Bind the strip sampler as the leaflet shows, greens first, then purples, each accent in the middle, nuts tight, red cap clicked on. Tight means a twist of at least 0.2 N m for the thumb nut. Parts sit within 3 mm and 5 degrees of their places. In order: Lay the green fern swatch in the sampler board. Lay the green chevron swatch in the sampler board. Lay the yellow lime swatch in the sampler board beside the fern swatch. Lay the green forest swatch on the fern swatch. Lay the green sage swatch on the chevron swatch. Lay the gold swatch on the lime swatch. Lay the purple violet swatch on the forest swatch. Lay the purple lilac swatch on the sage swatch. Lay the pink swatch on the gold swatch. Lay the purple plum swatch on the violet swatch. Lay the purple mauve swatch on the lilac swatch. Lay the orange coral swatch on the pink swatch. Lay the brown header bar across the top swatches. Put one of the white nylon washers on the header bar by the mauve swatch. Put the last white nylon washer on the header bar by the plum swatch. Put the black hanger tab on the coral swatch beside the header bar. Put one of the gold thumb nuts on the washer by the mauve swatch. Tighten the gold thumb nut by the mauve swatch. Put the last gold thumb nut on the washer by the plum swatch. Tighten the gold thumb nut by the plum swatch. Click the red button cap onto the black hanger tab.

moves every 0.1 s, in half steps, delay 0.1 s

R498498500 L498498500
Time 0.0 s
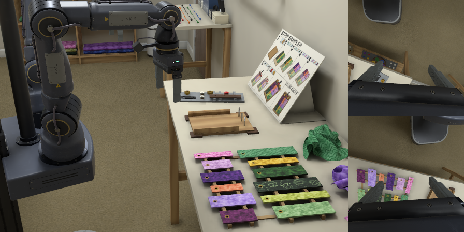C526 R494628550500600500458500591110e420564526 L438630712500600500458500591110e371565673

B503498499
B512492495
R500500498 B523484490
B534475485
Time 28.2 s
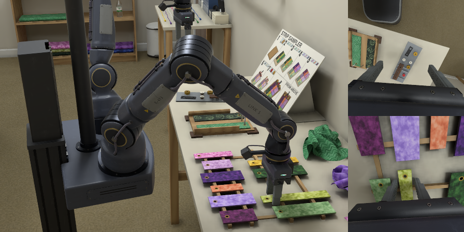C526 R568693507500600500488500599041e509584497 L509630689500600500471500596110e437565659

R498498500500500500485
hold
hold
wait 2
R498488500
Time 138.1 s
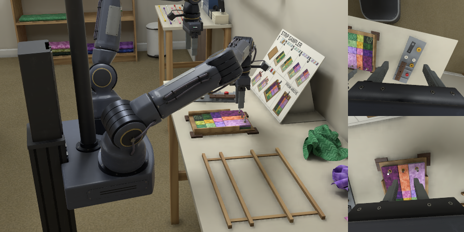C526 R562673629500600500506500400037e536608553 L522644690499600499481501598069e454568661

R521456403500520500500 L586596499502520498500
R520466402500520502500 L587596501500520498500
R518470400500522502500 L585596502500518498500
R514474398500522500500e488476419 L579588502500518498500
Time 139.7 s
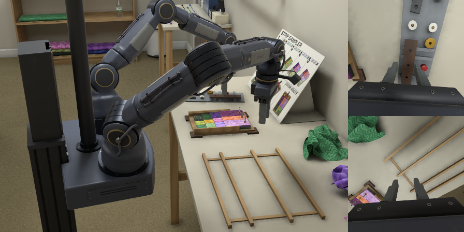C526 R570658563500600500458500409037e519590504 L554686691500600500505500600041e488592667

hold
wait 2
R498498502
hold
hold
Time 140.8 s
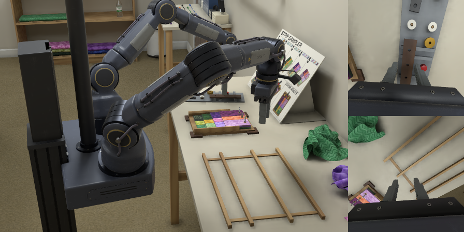C526 R570658563500600500458500409037e519590504 L555688692500600500506500600041e489594668

L500520502
L500516502
hold
L498502500
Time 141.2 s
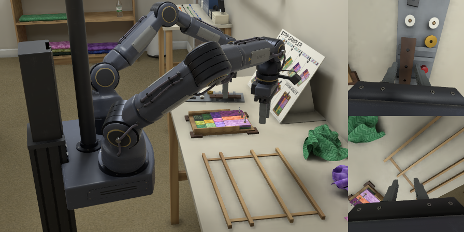C526 R570658563500600500458500409037e519590504 L555692692500600500507500600041e490596668

hold
L498498498500500500485
hold
hold
hold
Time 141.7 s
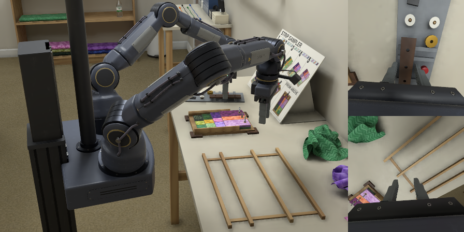C526 R570658563500600500458500409037e519590504 L555692692500600500507500600032e490596668

hold
hold
L498490500500500500494
L498476500
L498460500
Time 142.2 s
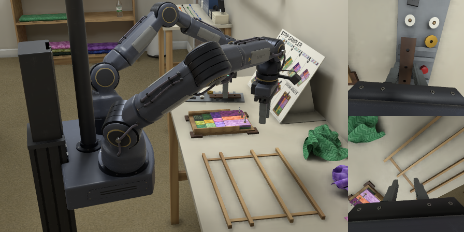C526 R570658563500600500458500409037e519590504 L555689692500600500507500600032e490595668

L498448498
L498448500
L498460500
L498476500
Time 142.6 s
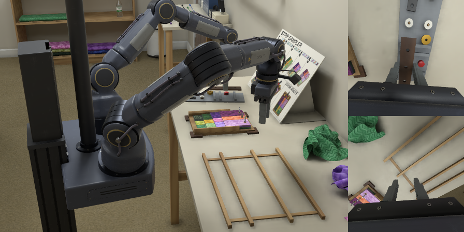C526 R570658563500600500458500409037e519590504 L555681693500600500507500600032e487591667

hold
L498496498
hold
hold
L500498484500512500500
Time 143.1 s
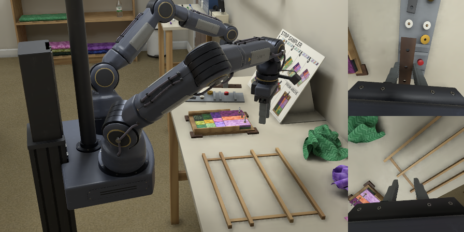C526 R570658563500600500458500409037e519590504 L555680692500600500507500600032e487591667

L505498465500524500500
L510498439500542498500
L512498418500554500500
L515496392500572500500
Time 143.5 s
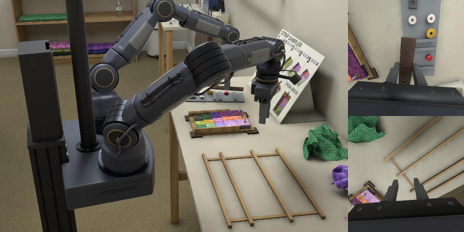C526 R570658563500600500458500409037e519590504 L558680679500600500538500592032e487589664

L518496378500582500500
L519496367500590500500
L519496369500588500500
L518498376500584500500
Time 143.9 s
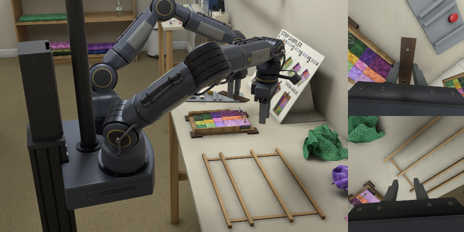C526 R570658563500600500458500409037e519590504 L561679655500600500582500558032e490588657

L515498392500574500500
L513500408498562498500
L509504431498548498500
L504514461500528500500
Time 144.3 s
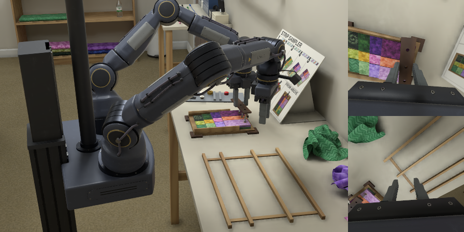C526 R570658563500600500458500409037e519590504 L565680635500600500599500513032e493590652

L500520482500512500500
L500514496
hold
hold
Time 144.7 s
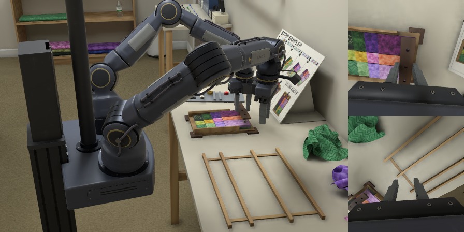C526 R570658563500600500458500409037e519590504 L565682634500600500599500511032e495591651

hold
L498500502500502500500
L498504502
L498508502
L498512500
L498518500
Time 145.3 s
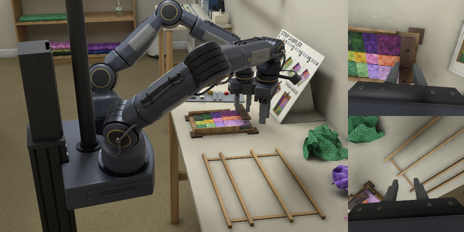C526 R570658563500600500458500409037e519590504 L565684634500600500599500510032e496592651

L498520500
L498518502
L498514502500500500514
L496508500500500500505
